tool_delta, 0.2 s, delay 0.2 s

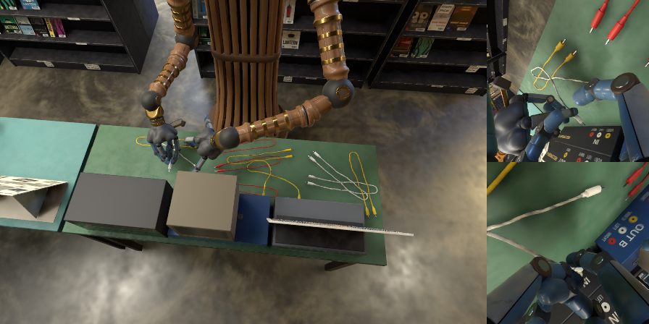R -363 1196 554, 15 78 -60, -11 -59 -80, 0, tips 0 16 152, 9 1 178, 0 -24 111, -10 1 179. L -235 1142 595, -57 77 28, 79 61 -6, 26, tips 0 23 163, 144 0 160, 0 -23 163, -146 0 158. Base. Camera 2061, -2 91 41, 100 3 0

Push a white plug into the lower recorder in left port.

R461530546499478496500t500503497i485499491m500498502r516501490 L488488510495515504501t500500500i503500497m500500500r500500500 B500500500
